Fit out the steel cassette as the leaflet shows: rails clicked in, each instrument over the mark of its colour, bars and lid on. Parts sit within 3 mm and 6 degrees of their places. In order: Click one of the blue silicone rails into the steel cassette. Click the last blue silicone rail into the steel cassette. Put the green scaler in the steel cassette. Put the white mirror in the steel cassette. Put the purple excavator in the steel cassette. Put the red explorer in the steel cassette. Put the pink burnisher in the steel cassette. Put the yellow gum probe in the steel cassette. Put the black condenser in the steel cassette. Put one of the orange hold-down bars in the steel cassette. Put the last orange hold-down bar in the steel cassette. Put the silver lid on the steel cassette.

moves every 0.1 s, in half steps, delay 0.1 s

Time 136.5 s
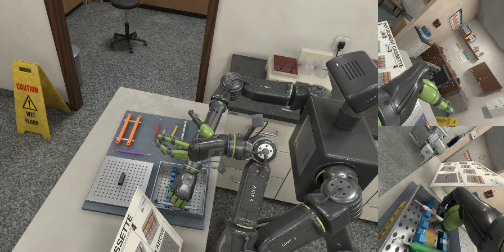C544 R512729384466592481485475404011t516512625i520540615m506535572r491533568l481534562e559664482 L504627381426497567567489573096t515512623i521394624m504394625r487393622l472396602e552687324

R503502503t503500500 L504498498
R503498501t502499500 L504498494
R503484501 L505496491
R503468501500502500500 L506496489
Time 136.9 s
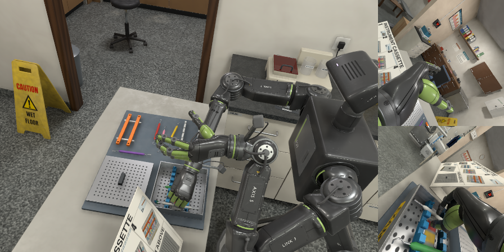C544 R511729384467592481485475404011t519512626i520540615m506535572r491533568l481534562e559663482 L504627380426497567567489573096t515512623i521394624m504394625r487393622l472396602e552687323

R503452503500508500500t500501500 L506498484
R501446508504518498500 L507498482
R498454520507532495500t499502499 L508498479
R490466533508544492500 L509498476
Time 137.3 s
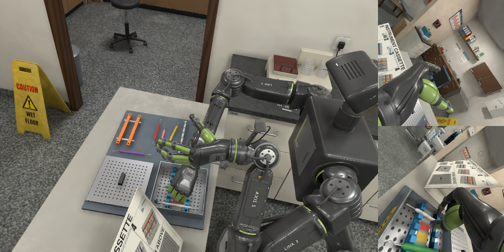C544 R511720386466593486475477406010t519512626i520539615m506535572r491533568l481534562e559660485 L505627376426497567567489573096t515512623i521394624m504394625r487393622l472396602e555688319

R484478539507550491500 L509498474
R485484541507552491500t500501500e498492496 L507498471
R487490541508552488500e497486488 L507496466
R486492539506552489500e495488485 L509498466
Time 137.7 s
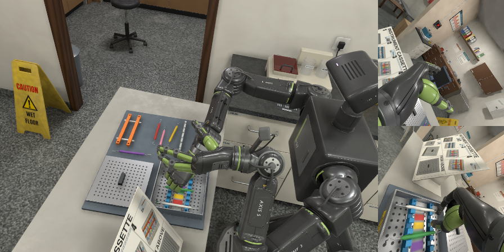C544 R508715395471596503441485421008t518514625i520539615m506535572r491533568l481534562e559658485 L506627370426497567567489573096t515512623i521394624m504394625r487393622l472396602e559689314

R487496536506550489500e495490478 L509498466
R487494536504550489500 L510496467
R488498538503550488500 L508500468e526504469
R485494537501550487500 L509496470e527502471
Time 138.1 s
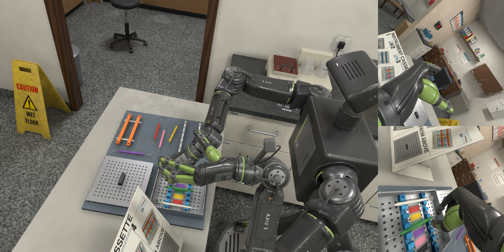C544 R505715403484598515414494449008t518514625i520539615m506535572r491533568l481534562e558657481 L508627361426497568567489573096t515512623i521394624m504394625r487393622l472396602e564690307

R487498536501550487500 L508498473
R487498536499550487500 L507498475
R487498536497550488500 L506498478
R488498538497552488500 L506496480
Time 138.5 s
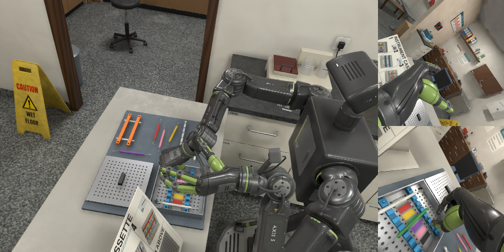C544 R502715411500599517401503485008t518514625i520539615m506535572r491533568l481534562e558657477 L509627355426497568567489573096t515512623i521394624m504394625r487393622l472396602e569691303

R488498538497550488500e498496481 L506496484
R489498535495550489500 L505498487
R488498538493550490500 L504498489
R489498540492550491500 L506496493
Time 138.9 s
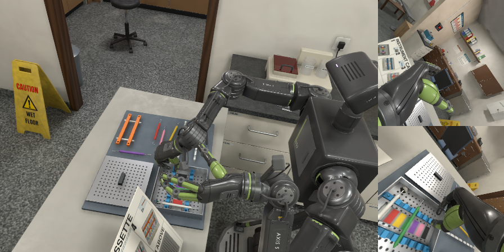C544 R499715418515598510404512524008t518514625i520539615m506535572r491533568l481534562e557657474 L509627351426497568567489573096t515512623i521394624m504394625r487393622l472396602e571692302

R489498540492550491500
R491498539492550491500
R491498539491550493500 L503498501
R490498542489550496500 L503498501
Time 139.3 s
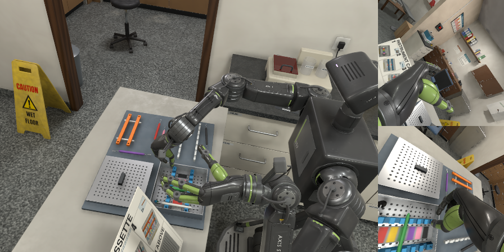C544 R497715426523597496421522557008t518514625i520539615m506535572r491533568l481534562e557659473 L510627350426497567567489573096t515512623i521394624m504394625r487393622l472396602e571692301

R490498543489550496500e500502500
R492500543489550496500e500502500
R490500543488552497500e502504504
R490502543487550499500
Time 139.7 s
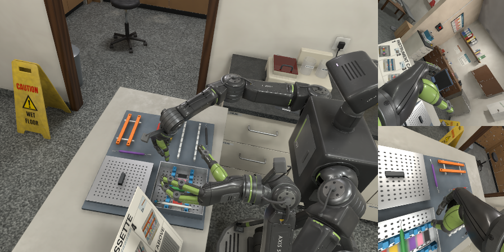C544 R494715434522595479448530580008t518514625i520539615m506535572r491533568l481534562e557660474 L509627350426497567567489573096t515512623i521394624m504394625r487393622l472396602e572692301

R491502545487550499500
R492504547487550501500
R492506547488550503500
R492510547488550503500
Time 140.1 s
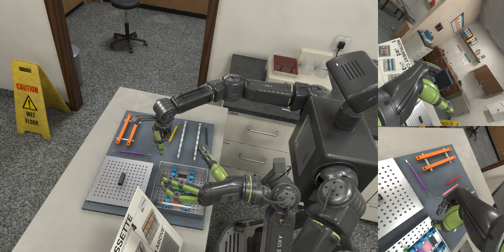C544 R491716444510592462482539590008t518514625i520539615m506535572r491533568l481534562e558663479 L509627350426497568567489573096t515512623i521394624m504394625r487393622l472396602e572692301

R493516544490548502500
R494522542491542504500
R496524530495526504500
R498520520
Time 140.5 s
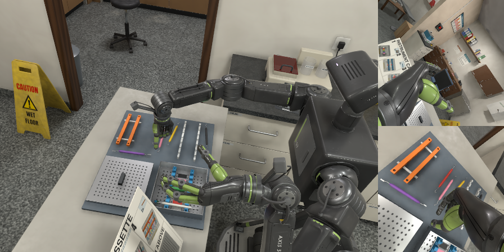C544 R488721452494589455511546588008t518514625i520539615m506535572r491533568l481534562e559666483 L509627350426497567567489573096t515512623i521394624m504394625r487393622l472396602e572692301

R501510508500502500500
hold
R503498501
hold
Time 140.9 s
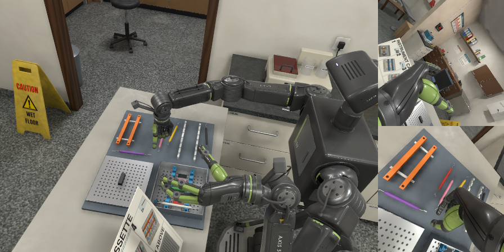C544 R487723454493589455513546588008t518514625i520539615m506535572r491533568l481534562e559667483 L509627350426497567567489573096t515512623i521394624m504394625r487393622l472396602e572692301

hold
hold
L504496505
L506494504
hold
